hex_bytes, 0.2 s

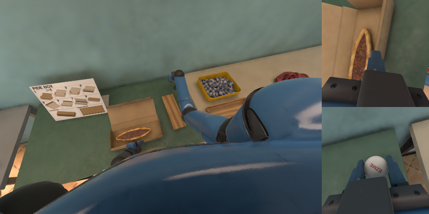R 99 736 693, -13 79 59, 98 0 21, 48. L -134 759 137, 32 74 59, 23 55 -81, 0. Base. Camera 841, 0 88 48, 100 0 0

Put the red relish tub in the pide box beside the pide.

6AF7CE6FD87B7FF75D828800800800800800800FFF800800800
